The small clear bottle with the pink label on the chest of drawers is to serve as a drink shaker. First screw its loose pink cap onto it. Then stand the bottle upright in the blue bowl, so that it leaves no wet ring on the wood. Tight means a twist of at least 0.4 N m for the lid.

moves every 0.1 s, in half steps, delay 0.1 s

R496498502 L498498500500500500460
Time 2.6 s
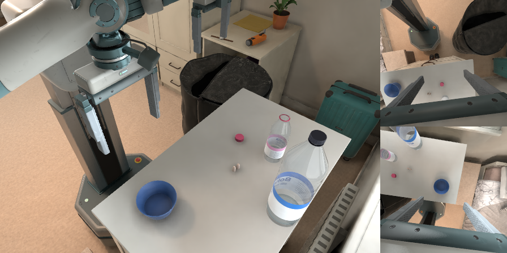C545 R471607350500600500433500426128e396570322 L520614458500600500567500574128e545573535

L501506494500498500460
L506518484500494500460
R498498500 L515536471500488500472
L526552458500482500500
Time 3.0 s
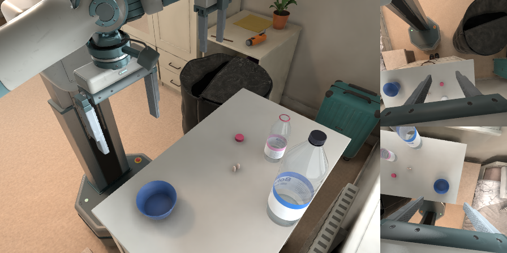C545 R471606350500600500433500426128e397570322 L521617456500600500564500577060e546574533

L533568449500478500500
L538578441500474500500
L540584438500472498500
L543588436498470498500
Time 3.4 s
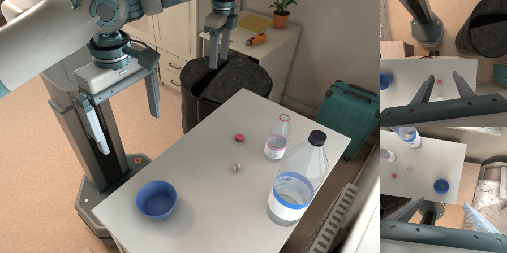C545 R471607349500600500433500426128e397570322 L528630446499600501552500585060e549580526

L543588434498470498500
L543588434498470498500e509536449
L543586432498470498500
L543586432498472498500
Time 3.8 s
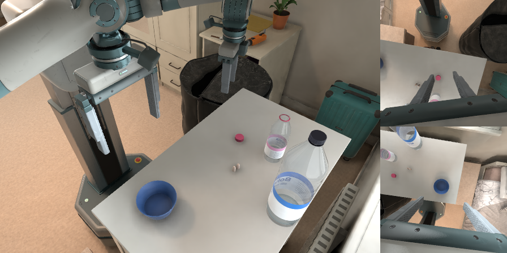C545 R471607349500600500433500426128e397570322 L537646434499600501535499594060e550587517

L543588436498472498500
L540592440498470498500
L533592449498470498500
L524588460498472498500
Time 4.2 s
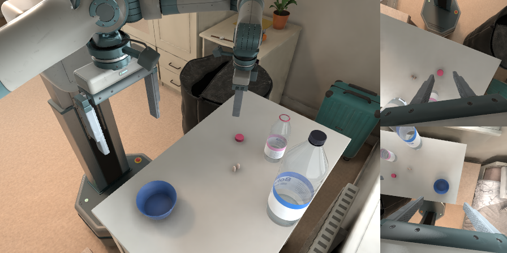C545 R471606349500600500433500426128e397570322 L543661424499600501520499598060e551593510

L517576474498478498500e499536470
L510564485498482498500e500528484
L505548492498486500500
L502536498498490500500
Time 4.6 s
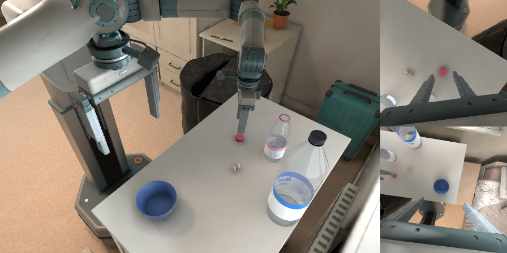C545 R471607349500600500433500426128e397570323 L547675420499600501506499600060e551601504

L500520498
hold
hold
hold
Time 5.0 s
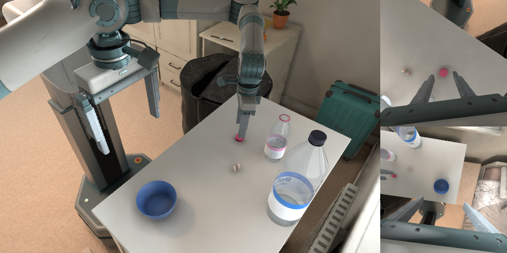C545 R471606349500600500433500426128e397570323 L547678419499600500504500600060e551602504

hold
hold
L496498502
L496496502
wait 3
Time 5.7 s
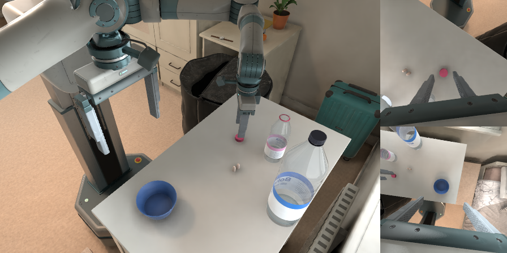C545 R471606349500600500433500426128e397570323 L547678419499600500504500600060e551602504

L500516502
L502534502
L502548502
L502548500
L498540500
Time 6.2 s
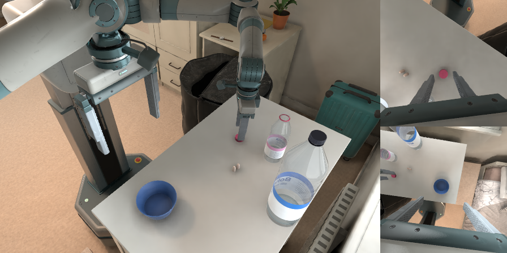C545 R471606349500600500433500426128e397570323 L547684419499600500504500600060e551606504

L496530502
L498516502
hold
hold
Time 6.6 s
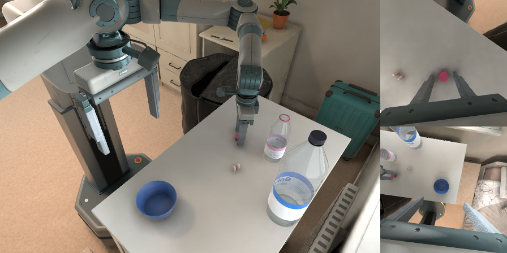C545 R471607349500600500433500426128e397570323 L547689419499600500504500600060e551608504

L498498502500500498460
L498498502500500500460
L496498500500500500460
L498498500500500500490
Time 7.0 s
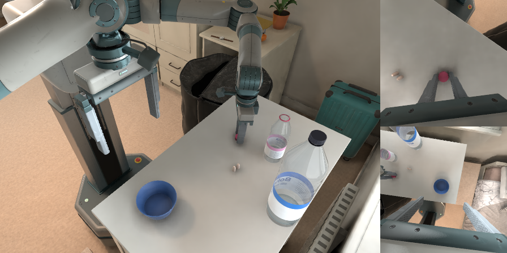C545 R471606349500600500433500426128e397570323 L547690420500600500504500600032e551608504

L498498500500500500490
L498498502500500500490
hold
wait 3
L498480500500494500500
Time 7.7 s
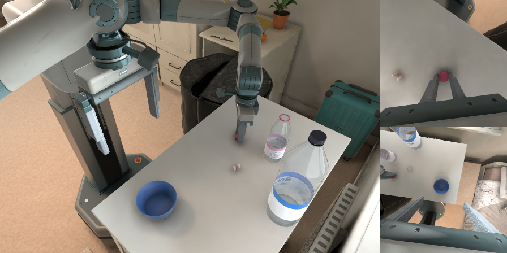C545 R471606349500600500433500426128e397570323 L547690419499600500504500600031e551608504

L498462498500488500500
L502438496500478498500
Re502502500 L507422493500472500500e501460492
L515404487500466500500e501450486
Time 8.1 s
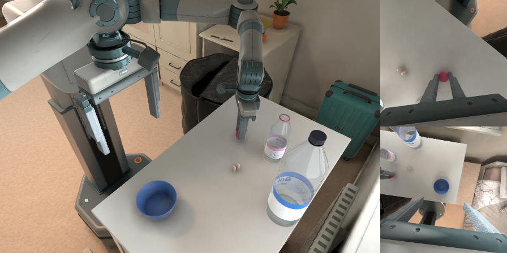C545 R471607349500600500433500426128e397570323 L548681419500600500492500600031e551604504

L520394484500462500500e498446478
L524390478500460500500e499448474
L529390473500460500500
L533388471500460500500
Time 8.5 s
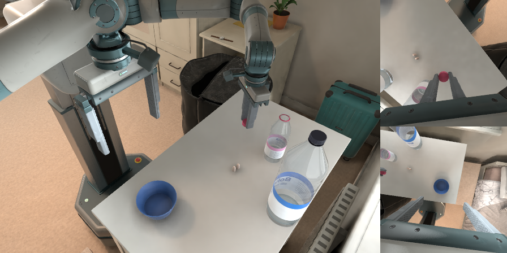C545 R471606349500600500433500426128e397570323 L553662415499600500469500595031e551594500

L533394473500460498500
L531392475500460498500
L529392475500460498500
L533402471500460500500e485448450
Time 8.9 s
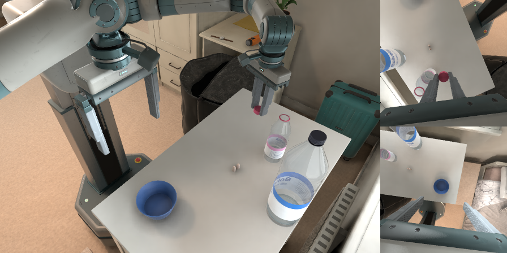C545 R471607349500600500433500426128e397570323 L558645410500600500449500586031e550588496

L540418466500460500500e481454444
L544446462500462500500
L546470458500468498500
L544490462500474498500
